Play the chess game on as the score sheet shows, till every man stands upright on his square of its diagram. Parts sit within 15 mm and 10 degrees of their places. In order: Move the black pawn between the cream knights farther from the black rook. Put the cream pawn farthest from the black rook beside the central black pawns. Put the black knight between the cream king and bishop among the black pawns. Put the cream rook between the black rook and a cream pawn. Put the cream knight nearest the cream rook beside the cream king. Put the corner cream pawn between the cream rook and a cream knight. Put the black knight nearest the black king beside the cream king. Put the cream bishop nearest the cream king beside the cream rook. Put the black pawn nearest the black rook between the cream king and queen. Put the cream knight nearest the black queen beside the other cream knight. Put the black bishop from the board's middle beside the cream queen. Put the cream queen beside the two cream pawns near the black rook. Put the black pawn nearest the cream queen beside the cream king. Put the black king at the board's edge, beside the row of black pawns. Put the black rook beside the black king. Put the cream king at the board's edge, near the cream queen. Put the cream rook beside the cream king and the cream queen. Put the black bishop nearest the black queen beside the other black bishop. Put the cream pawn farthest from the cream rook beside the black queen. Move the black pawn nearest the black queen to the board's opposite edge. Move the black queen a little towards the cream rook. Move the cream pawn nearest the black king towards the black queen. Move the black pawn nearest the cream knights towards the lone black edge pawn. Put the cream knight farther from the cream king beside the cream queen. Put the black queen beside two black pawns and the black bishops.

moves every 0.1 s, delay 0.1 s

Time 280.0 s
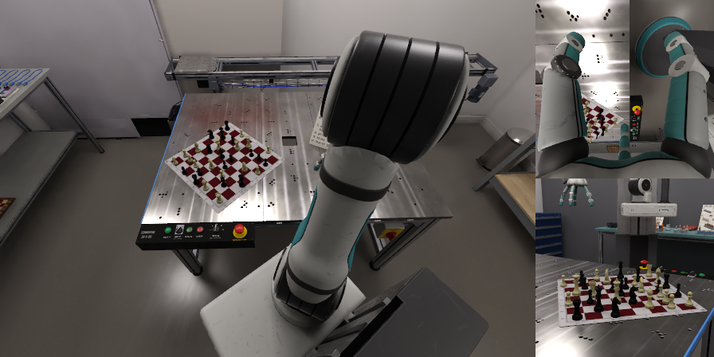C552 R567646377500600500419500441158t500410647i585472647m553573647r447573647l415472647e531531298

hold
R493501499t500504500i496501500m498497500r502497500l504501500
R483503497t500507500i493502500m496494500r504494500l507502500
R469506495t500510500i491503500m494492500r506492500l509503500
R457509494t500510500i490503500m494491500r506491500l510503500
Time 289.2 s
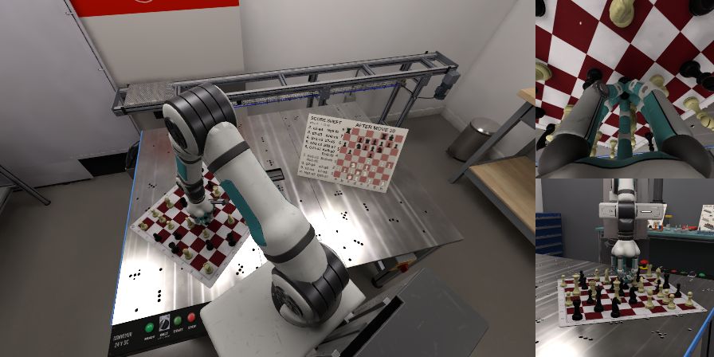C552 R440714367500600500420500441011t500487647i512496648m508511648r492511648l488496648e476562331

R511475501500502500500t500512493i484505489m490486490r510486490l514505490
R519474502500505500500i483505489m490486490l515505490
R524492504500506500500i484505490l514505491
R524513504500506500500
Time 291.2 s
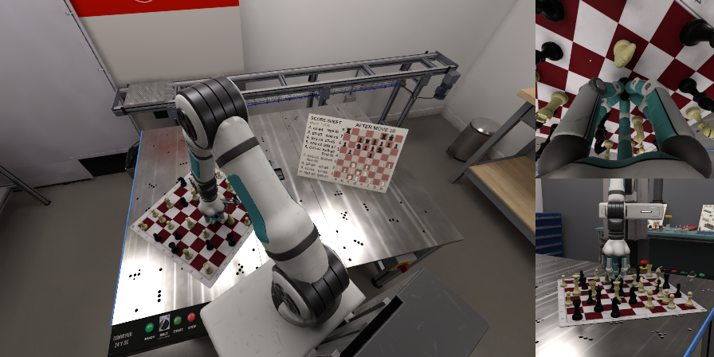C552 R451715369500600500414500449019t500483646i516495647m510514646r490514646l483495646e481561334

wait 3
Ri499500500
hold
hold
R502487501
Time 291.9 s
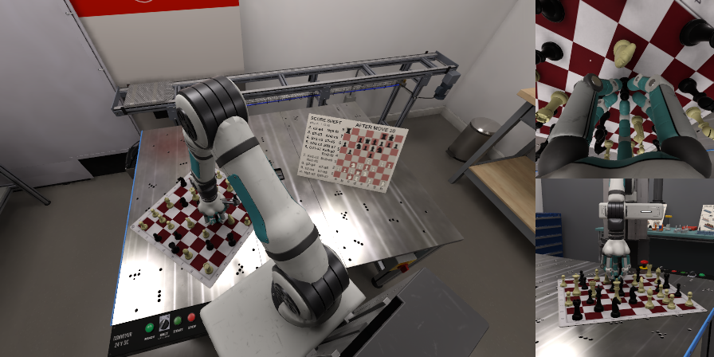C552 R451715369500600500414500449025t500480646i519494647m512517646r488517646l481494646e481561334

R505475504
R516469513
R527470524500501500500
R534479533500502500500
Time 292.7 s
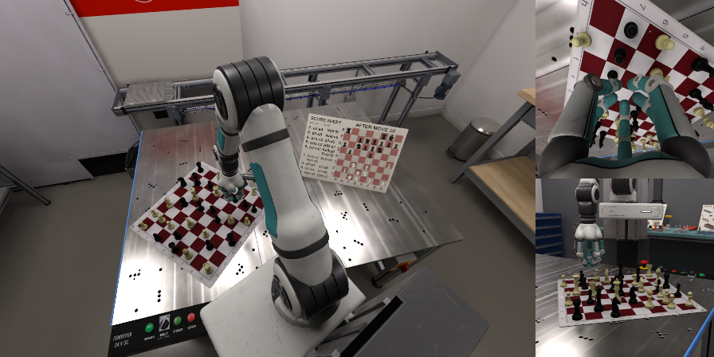C552 R474700391499600500412499452025t500480646i519494647m512517646r488517646l481494646e499554338

R538500535501501499500
R531500529501501499500
R523501521500501500500
R513500511500501500500
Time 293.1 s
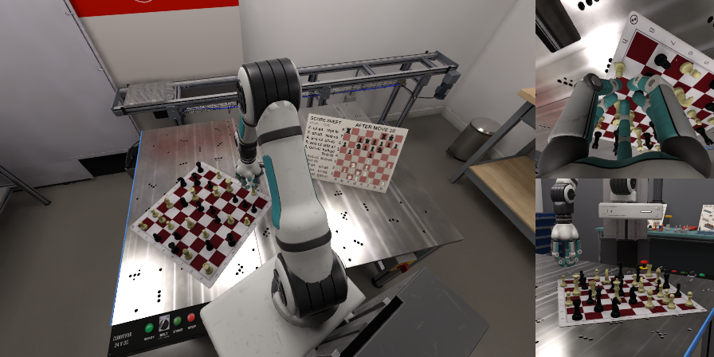C552 R487701404499600500412499453025t500480646i519494647m512517646r488517646l481494646e506558344

hold
hold
hold
hold
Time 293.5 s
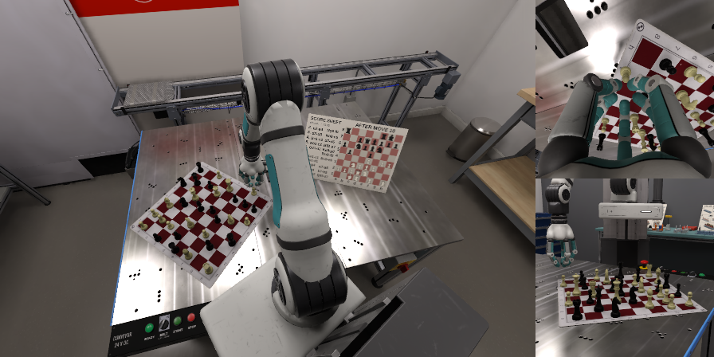C552 R488701405500600500411500454025t500480646i519494647m512517646r488517646l481494646e506558345

hold
R500500499
hold
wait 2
R500511499
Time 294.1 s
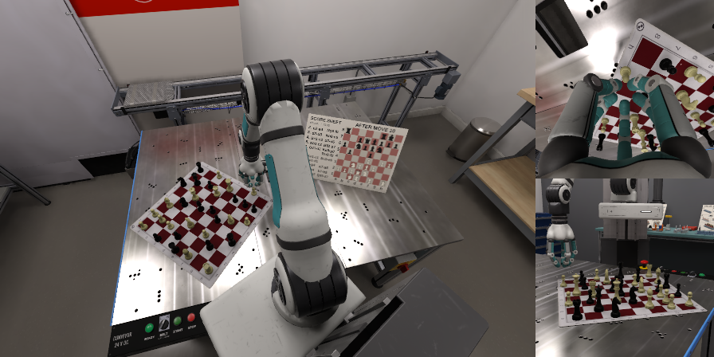C552 R488701405500600500411500453025t500480646i519494647m512517646r488517646l481494646e506558345

R500523499
R501526499
R501523499t500501500i498501500m499499500r501499500l501500500
R501517499t500504500i495502500m497496500r503496500l504501500
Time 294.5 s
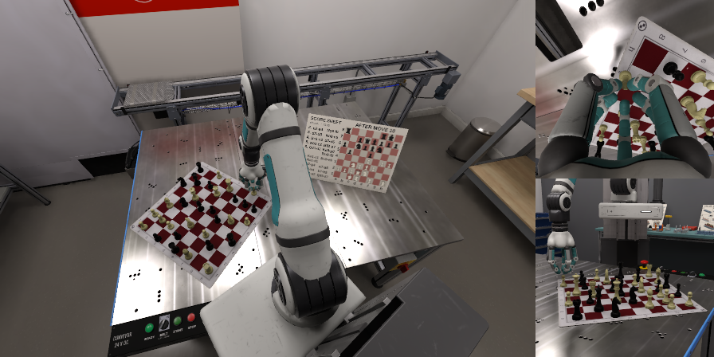C552 R488711405500600500411500454025t500480646i519494647m512517646r488517646l481494646e505565350

R501510499
R501504499t500504500i495502500m497496500r503496500l504501500
Rt500504500i495502500m497496500r503496500l505501500
Rt500504500i495502500m497496500r503496500l504501500
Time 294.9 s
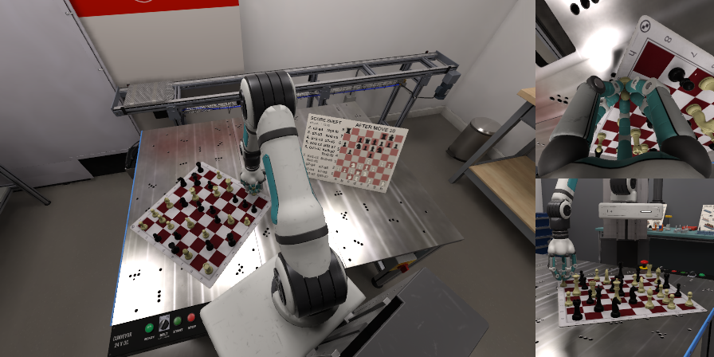C552 R488715405500600500411500454016t500484646i514496647m509513647r490513647l485495646e504567351

Rt500504500i494502500m497496500r503496500l505501500
Rt500504501i499500500m497495500r501499500l505502500
R500498499t500501500i497501498m499498499r502498499l502501499
R498489498t500504497i491503494m495493495r505493495l507503495
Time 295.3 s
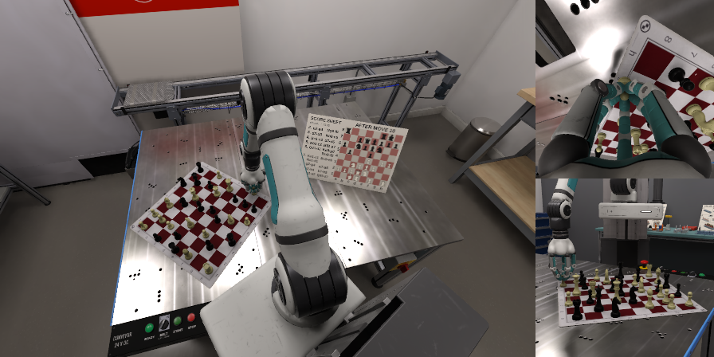C552 R488715405500600500411500454010t500487648i512496648m508511648r492511648l487496648e504567351

R494477495t500508494i485505491m491488491r509488491l513504491
R484468488t500511493i482506489m490486489r510486489l516505490
R474466481t500510494i483505490r510487490l515505491
R466471475i484505490
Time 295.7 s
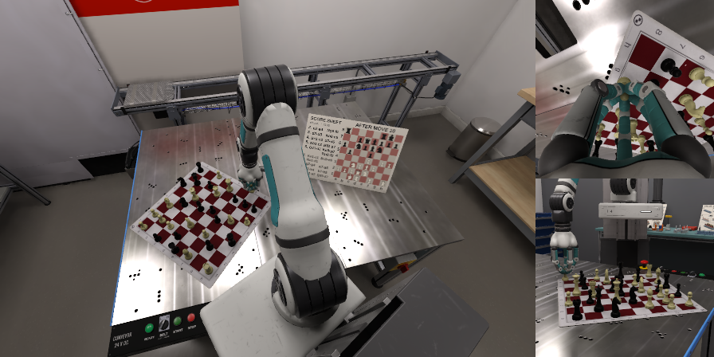C552 R482704401500600500411500454008t500488646i511497647m507509647r493510646l488496646e502558343

R461478472
R458486471
R458492470
R457496470
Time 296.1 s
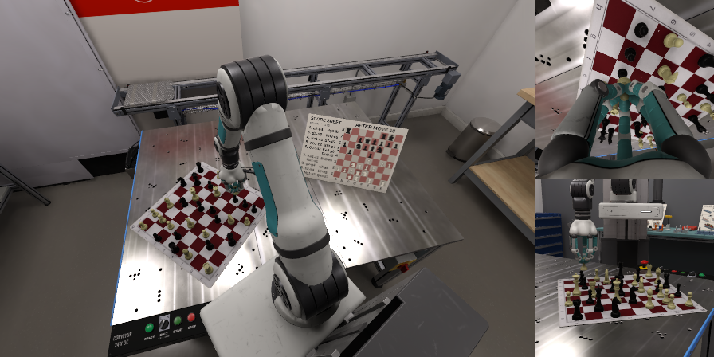C552 R465696389500600500411500454007t500488646i510497647m507509647r493510646l488496646e495553333

R457499469
R458504469
R460510471
R468523477
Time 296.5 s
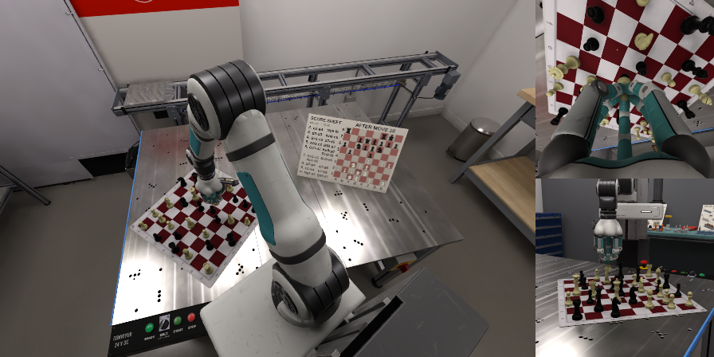C552 R446697376500600500411500454007t500488646i510497647m507509647r493510646l488496646e485554328

R477535484
R488535491
R497528497
R501515499
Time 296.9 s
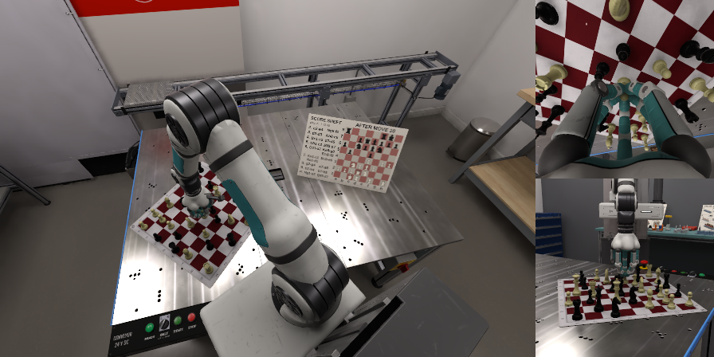C552 R437711370500600500411500454007t500488646i510497647m507509647r493510646l488496646e476563331

hold
hold
hold
hold
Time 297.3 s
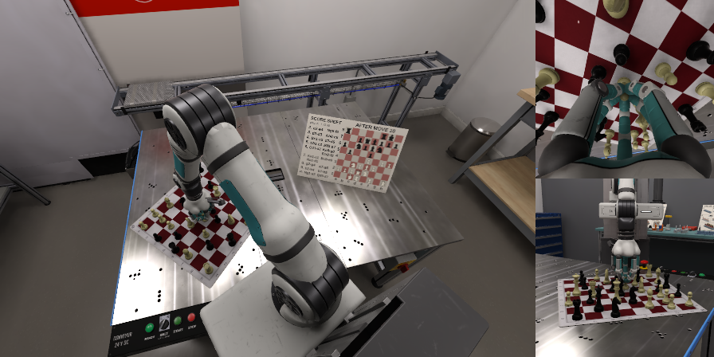C552 R437714370500600500411500454007t500488646i510497647m507509647r493510646l488496646e475564332

hold
R502499501r509488491
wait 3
R501502500t500505497i492502495m495494495r505494496l508503495
R501504500t500501500i499500500m500499500r500499500l501500500
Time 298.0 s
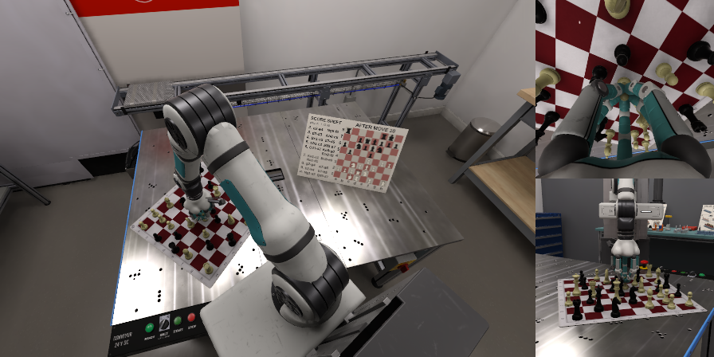C552 R437714370500600500411500454007t500488646i510497647m507509647r493510646l488496646e475564332

R501503500t500499500i501500500m500501500r500501500l499500500
Rr499501500
Rt500499499i501500499m500501499l499500499
Rt500499499m501501499r499501499
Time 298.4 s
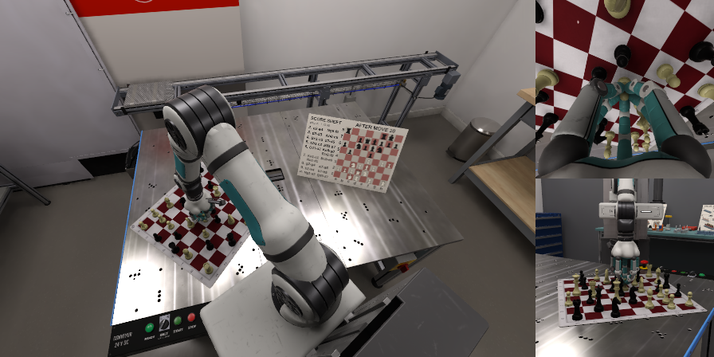C552 R437715370500600500411500454012t500486646i512496647m508511647r491511647l486495647e475565333

Rt500495499i505498499m503504499r497504499l495498499
Rt500493501i509497500m505506500r496506500l493498500
Rt500495501i508497500m504505500r497505500l494498500
Ri504499501r499502501l497500501
Rt500499500
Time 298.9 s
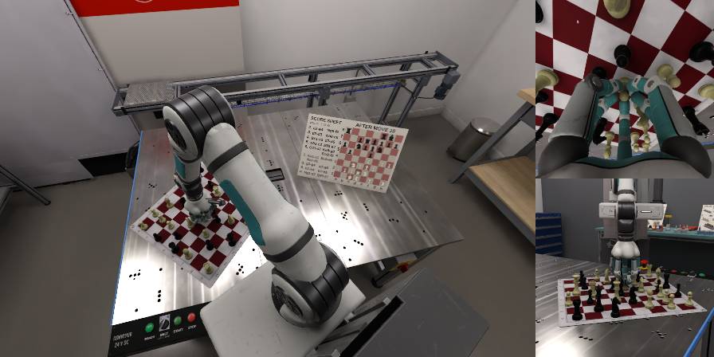C552 R437715370500600500411500454024t500480646i519494646m512516646r488516646l481493646e475565333

hold
hold
R501488500
R499475501500501500500t500498501i502499500m501501501r499502500l499499500
R492466506500504500500t500495501i504498500m503504501r497504500l496498500
